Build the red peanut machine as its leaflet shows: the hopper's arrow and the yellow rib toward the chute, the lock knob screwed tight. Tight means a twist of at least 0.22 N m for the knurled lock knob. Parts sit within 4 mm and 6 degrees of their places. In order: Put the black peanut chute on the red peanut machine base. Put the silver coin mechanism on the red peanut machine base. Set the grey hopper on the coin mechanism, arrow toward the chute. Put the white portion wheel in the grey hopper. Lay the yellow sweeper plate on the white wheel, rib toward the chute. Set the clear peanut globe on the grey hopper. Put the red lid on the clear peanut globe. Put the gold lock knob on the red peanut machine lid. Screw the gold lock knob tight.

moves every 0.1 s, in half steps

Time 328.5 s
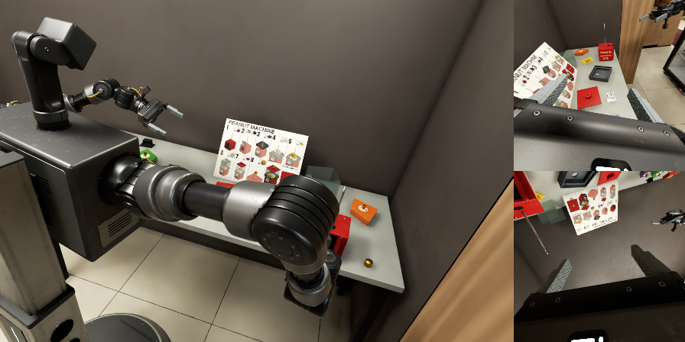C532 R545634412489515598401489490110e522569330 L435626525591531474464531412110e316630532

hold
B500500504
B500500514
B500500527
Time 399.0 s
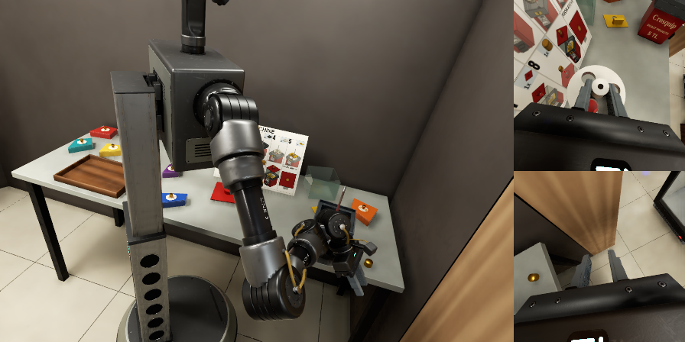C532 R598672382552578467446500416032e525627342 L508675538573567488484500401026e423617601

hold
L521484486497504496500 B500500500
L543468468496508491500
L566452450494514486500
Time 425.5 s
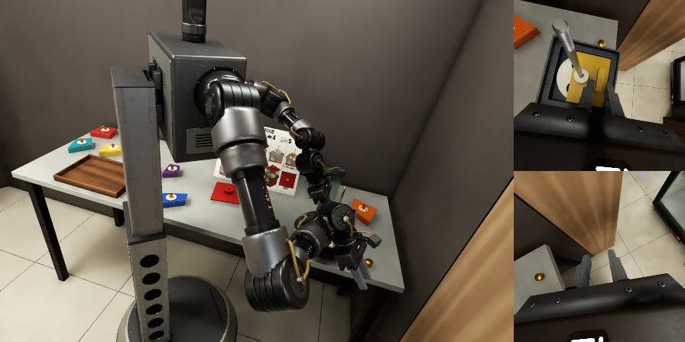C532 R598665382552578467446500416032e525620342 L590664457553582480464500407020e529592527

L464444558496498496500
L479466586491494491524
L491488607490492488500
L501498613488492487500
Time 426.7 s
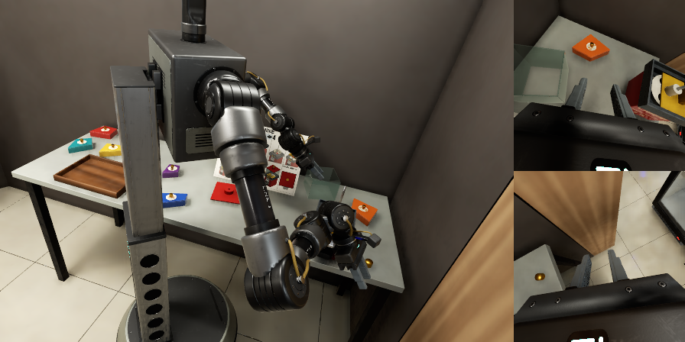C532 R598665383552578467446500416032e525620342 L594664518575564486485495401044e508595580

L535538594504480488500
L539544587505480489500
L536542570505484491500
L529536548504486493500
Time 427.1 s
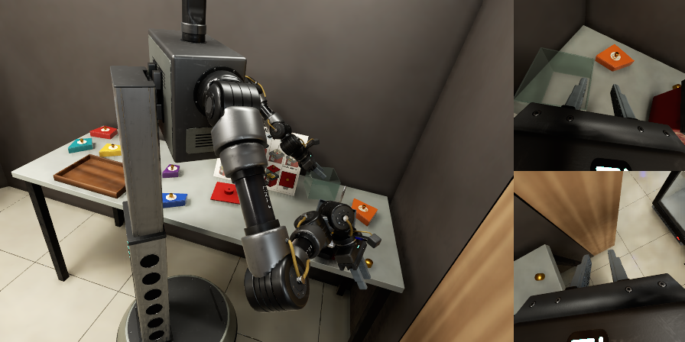C532 R598665382552578467446500416032e525620342 L601672535581559497498499400044e505600579

L523532525503492495500
L518530509
L511518501
L504508500500498500500
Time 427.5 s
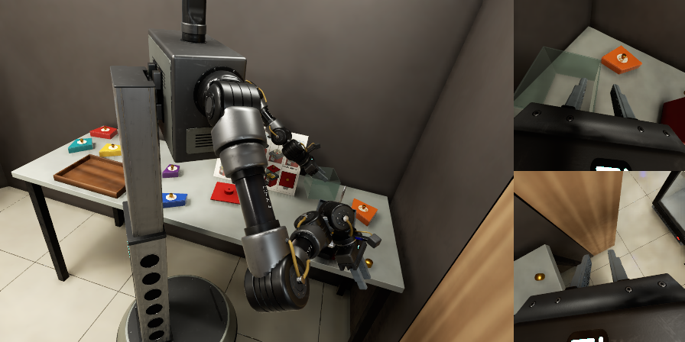C532 R598665382552578467446500416032e525620342 L605678539582557501501500400044e506604575

hold
hold
hold
L509518500500500500485
L518536500
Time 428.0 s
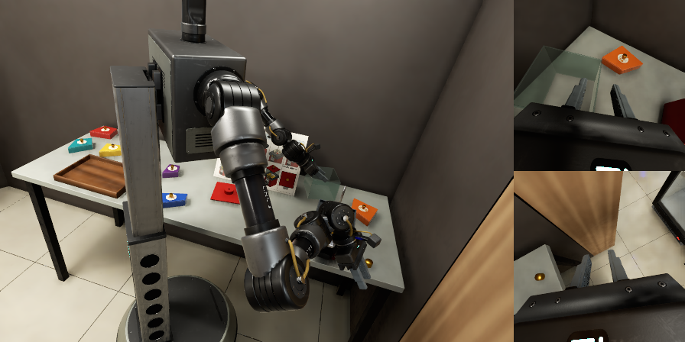C532 R598665382552578467446500416032e525620342 L606679539582557502502500400044e507605574

L521542499
L520534501
L513528500
L511522501
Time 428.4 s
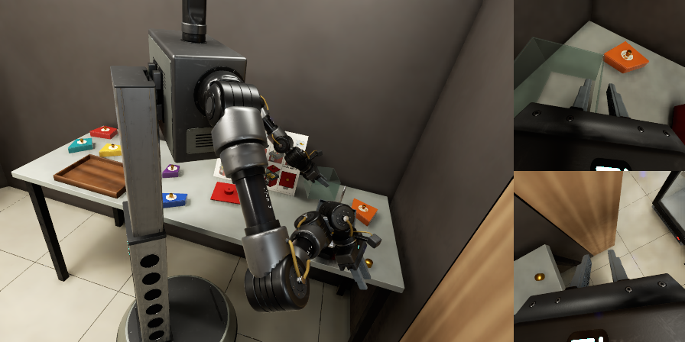C532 R598665382552578467446500416032e525620342 L610687539582557501502499400029e509609566

L504514500
hold
hold
hold
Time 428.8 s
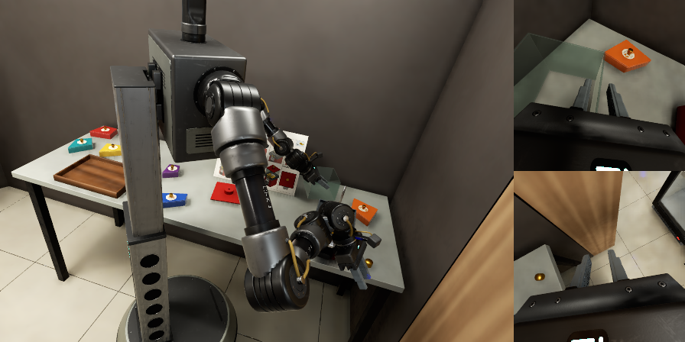C532 R598665382552578467446500416032e525620342 L611689539582557502502500400029e509610564

L500498500502500501471
hold
hold
hold
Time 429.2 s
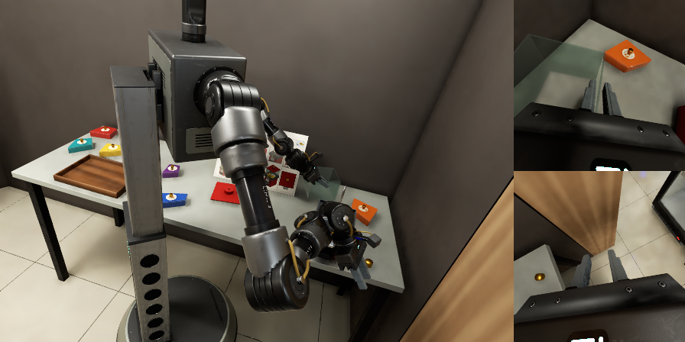C532 R598665382552578467446500416032e525620342 L611689539582558502502500400006e509610564

hold
hold
L500484500
L500452500
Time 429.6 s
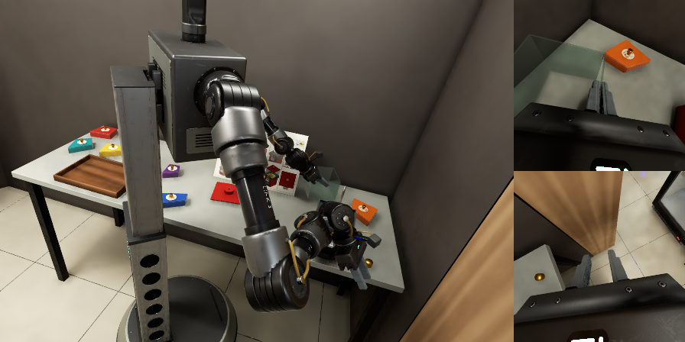C532 R598665382552578467446500416032e525620342 L611687539582558502502500400003e509610564

L502428501
L501424503
L500444500
L500472500
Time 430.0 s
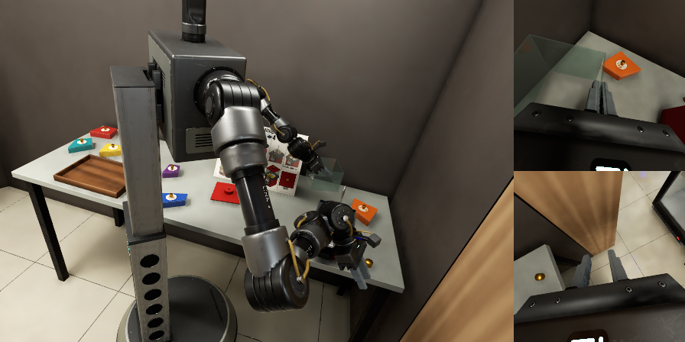C532 R598665382552578466446500416032e525620342 L611674539582558502502500400003e509602573

L500492500
L502498501501500498500
hold
hold
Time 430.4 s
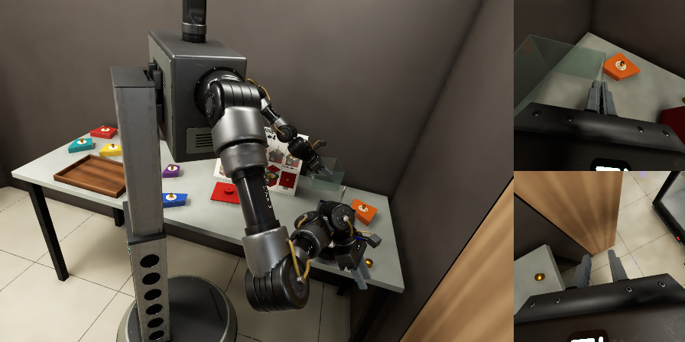C532 R598665382552578467446500416032e525620342 L611674539582557502502500400003e509602573

L498476486503500495500
L499452470505498489500
L499426453507498486500e513472505
L498414438507500486500
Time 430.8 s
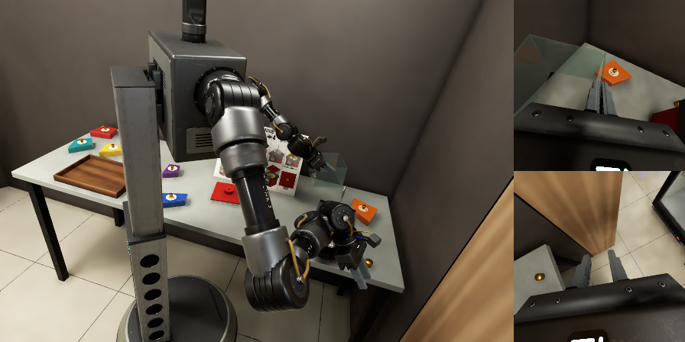C532 R598665383552578466446500416032e525620342 L611663532586551504503503400003e510599574

L499404432507502486500
L497408431506504488500
L494408428505506491500
L493410425504506493500
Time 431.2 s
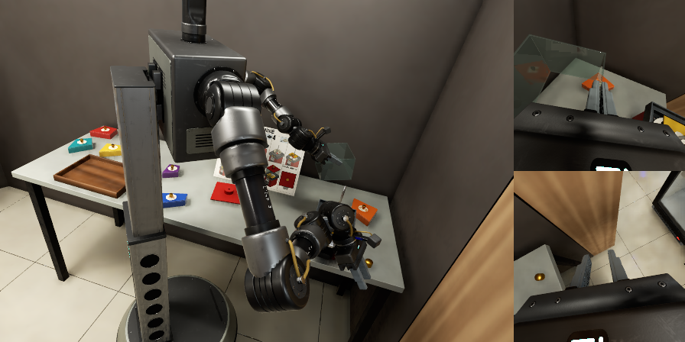C532 R598665382552578466446500416032e525620342 L609644517590544504501507400003e515592573

L491414421504508496500
L488416418504510497500
L485420414502512501500
L485422414501512503500
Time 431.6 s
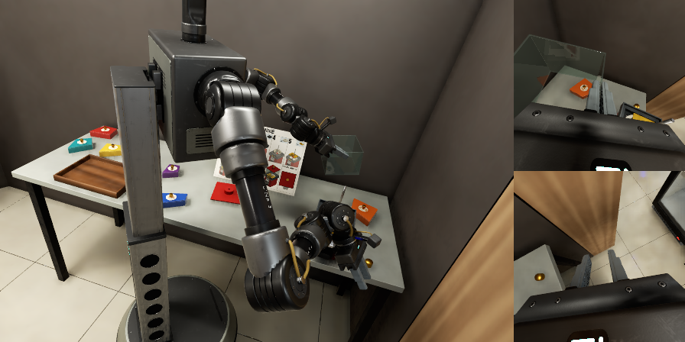C532 R598665382552578467446500416032e525620342 L607627501590544498494508401003e519589568

L482428410500514504500
L481432405500516504500
L480440402499516506500
L477448399498516508500
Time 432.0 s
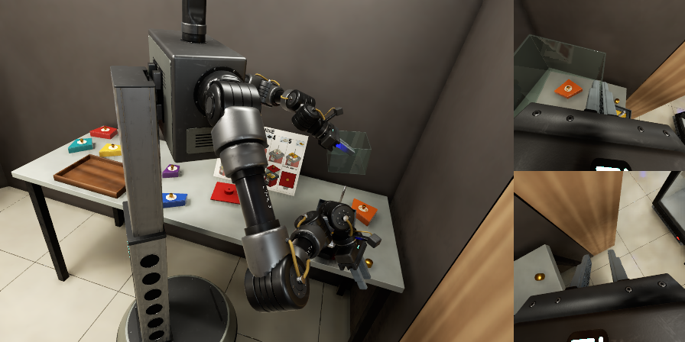C532 R598665382552578466446500416032e525620342 L603614481587548488483507402003e522593557

L475458395499516511500
L472470392498516513500
L469488388496518512500
L470506391496518512500
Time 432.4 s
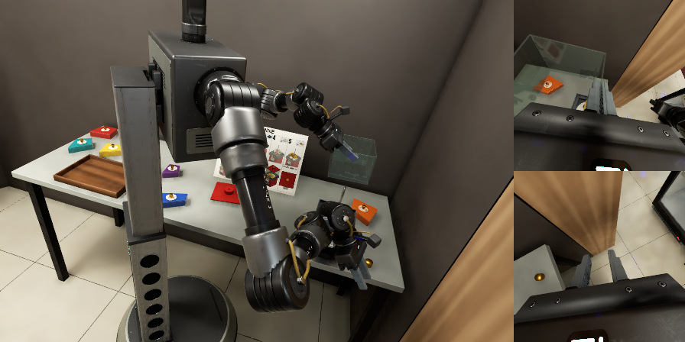C532 R598665382552578467446500416032e525620342 L597610458581554476470502404003e526597537

L475530411498514508500
L482552437499508506500
L489570470
L495578493500502500500
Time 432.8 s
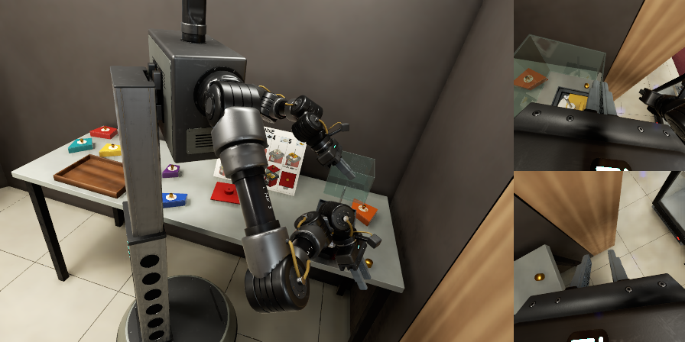C532 R598665382552578467446500416032e525620342 L594619447577558472466500406003e526598530

L500584504
L500582504e492512521
L498582504
L498580504
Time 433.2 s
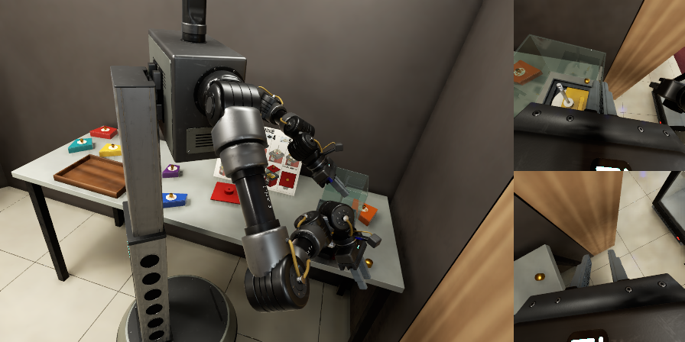C532 R598665382552578467446500416032e525620342 L594638446577557471465500406003e525600533

L500566504
L498550504
L498526504
L498510504
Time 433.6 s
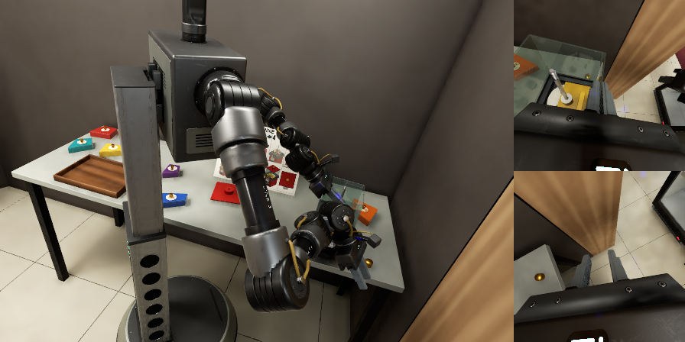C532 R598665382552578467446500416032e525620342 L594647447577557471465500406003e524602533

hold
hold
hold
L498496504496500498500
L497494505495500497500
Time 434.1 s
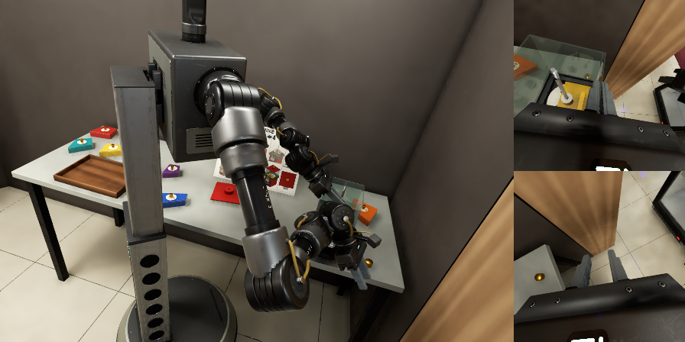C532 R598665382552578467446500416032e525620342 L594647447577557471465498406003e524602534

L497496505
L498498504499500497500
L499500502499500497500
L498502499496500498500
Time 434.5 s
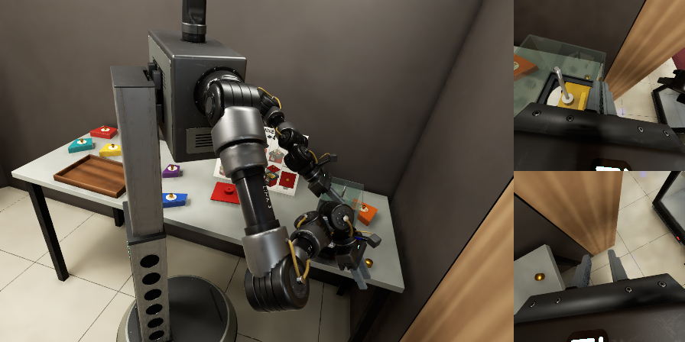C532 R598665382552578467446500416032e525620342 L593647448578555470465497406003e524602536

L498506499
L499508502
L496506507
L495502509
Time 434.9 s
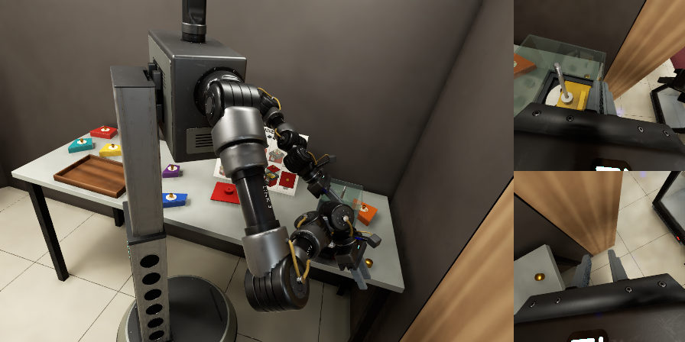C532 R598665382552578467446500416032e525620342 L593648448578555469465496406003e523602536

L496504507503500499500
L499508502504500500500
L502512496506500501500
L503514495507500504500
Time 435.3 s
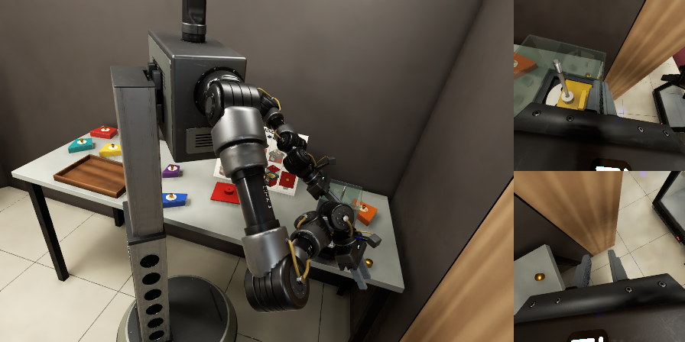C532 R598665382552578467446500416032e525620342 L593650449578555470465498406003e523602536

L503514495505500503500
L501512494504500502500
L500506496504500500500
hold
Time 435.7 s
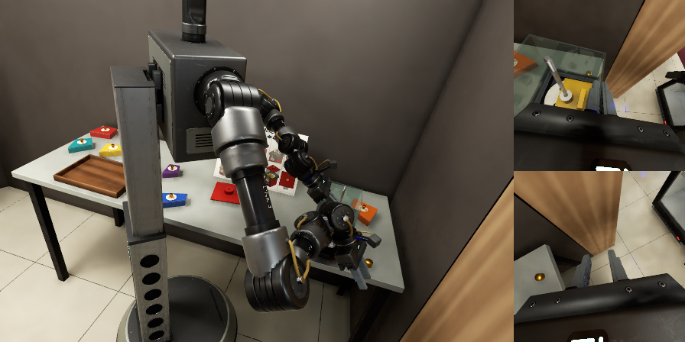C532 R598665382552578467446500416032e525620342 L594653447577558472465501406003e523603533

L499500502500500500500
hold
hold
L500500500500500500516
hold
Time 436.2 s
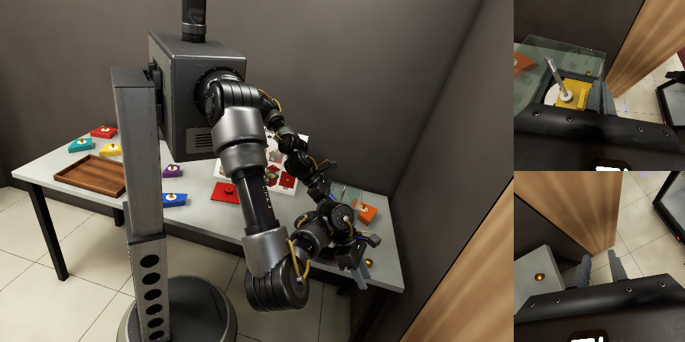C532 R598665382552578467446500416032e525620342 L594653447577558471465500406003e523603533

hold
hold
hold
hold
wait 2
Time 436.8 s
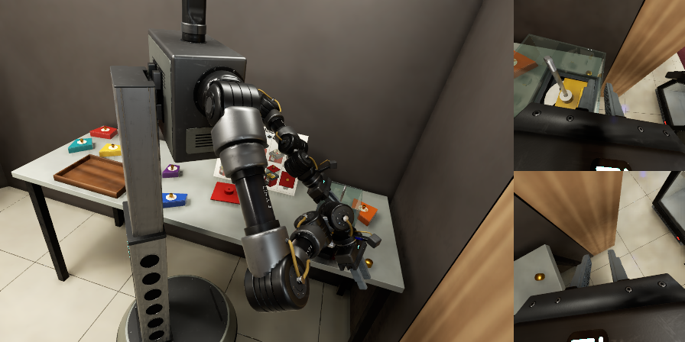C532 R598665382552578467446500416032e525620342 L594653447577558472465500406019e523603533

L480486508
L458468517
L441454528
L429450538500500500540
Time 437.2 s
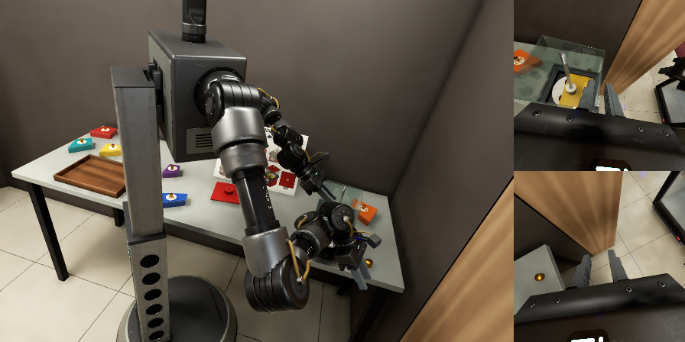C532 R598665382552578467446500416032e525620342 L585646451577558471465500406019e522603539

L424456553501502503540
L424466567500504504540
L422482575500506504540e443546572
L418496577502506505533e439546568
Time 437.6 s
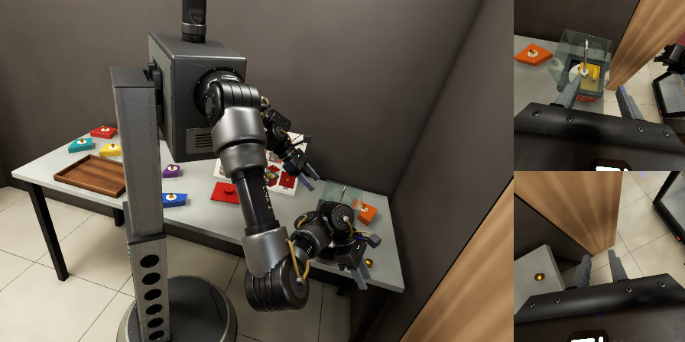C532 R598665382552578467446500416032e525620342 L569640465574559469462499408071e514610554

L414510577502506505500e436536569
L415516576502504505500
L416522574502504505500
L414528573502504505500
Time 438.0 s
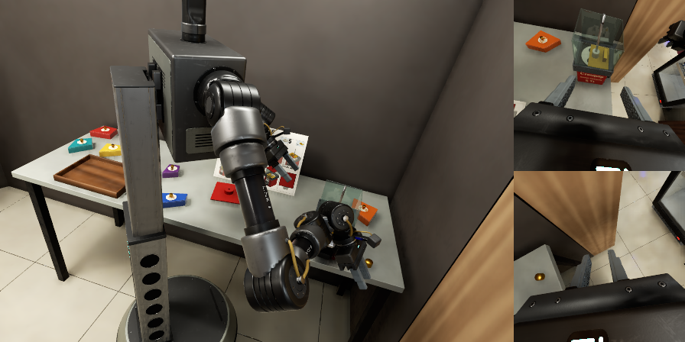C532 R598665382552578467446500416032e525620342 L552643481571562467459499409083e502615568

L414534573502506505500
L415536571502506505500
L416538569502504505500
L416540569502504505500
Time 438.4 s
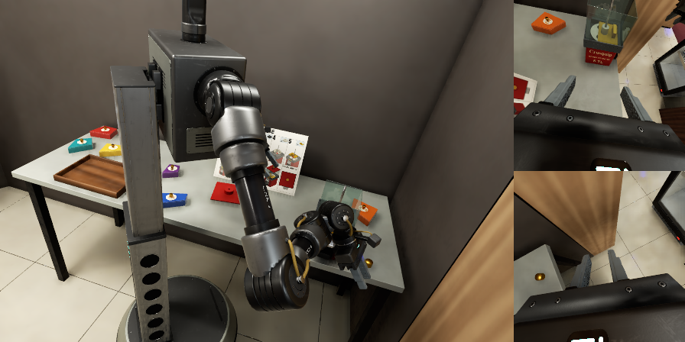C532 R598665383552578467446500416032e525620342 L534651495567566466456498410083e474624583

L418544569503504504500
L421546568503502504500
L421550568504502504500
L424552567504502504500e366470526
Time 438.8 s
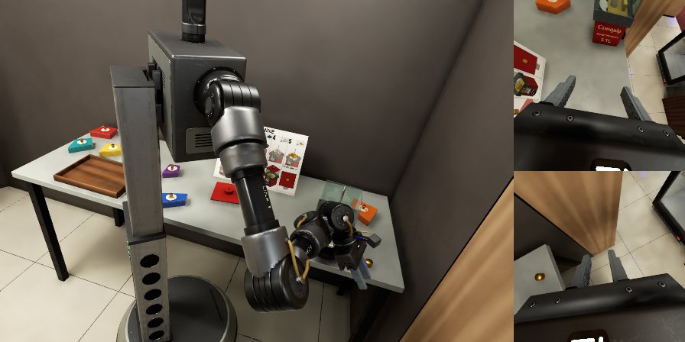C532 R598665382552578467446500416032e525620342 L518660509564569466454499411083e439627589

L426558566503502504500
L429562565502502505500
L430566563504502506500
L433568562504500504500
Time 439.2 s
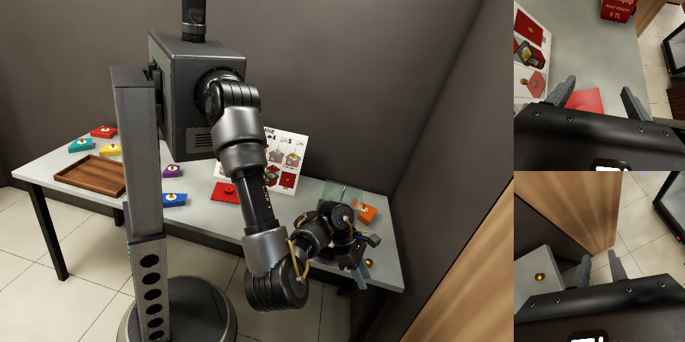C532 R598665382552578467446500416032e525620342 L505672521561572466453499412083e418617595

L437570558504500504500
L444572553504500504500
L455566545504500504500
L468556533503500504500
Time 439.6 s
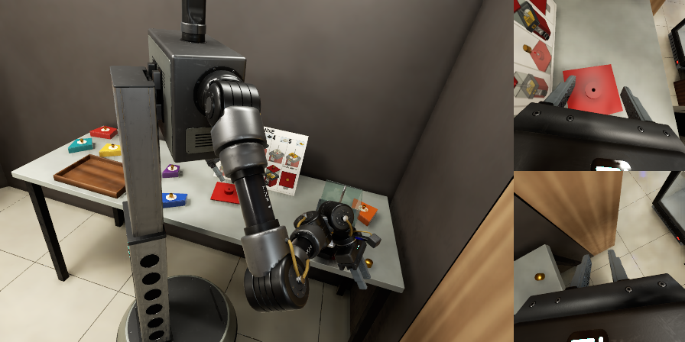C532 R598665382552578467446500416032e525620342 L493687533559575468452500412083e409611596

L485548517501500503500
L500546504
L509544496
L513538493
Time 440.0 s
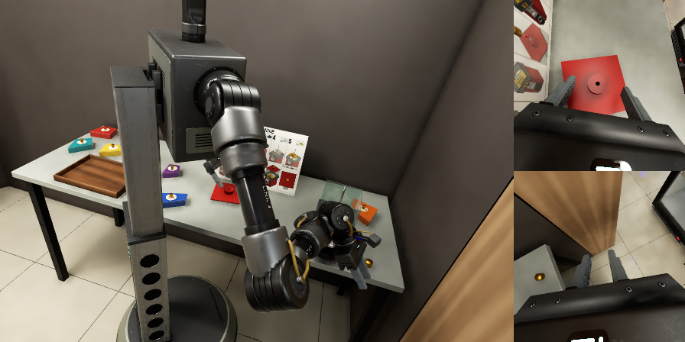C532 R598665382552578467446500416032e525620342 L492696534558575468452500412083e409614594

L509524496
hold
L500502500
hold
hold
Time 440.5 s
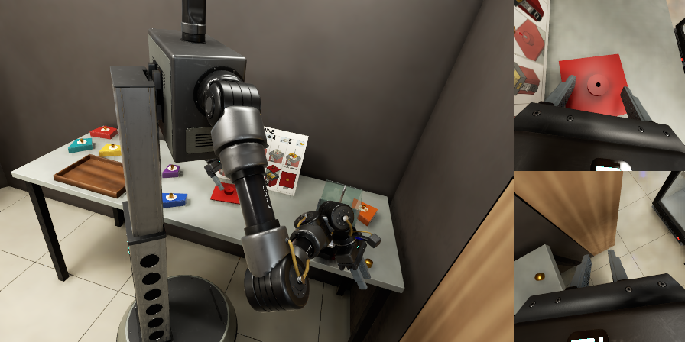C532 R598665382552578467446500416032e525620342 L493699534558575468452500412083e410616592

L506516496500500500485
L513532493
L513536493502500501500
L509528496
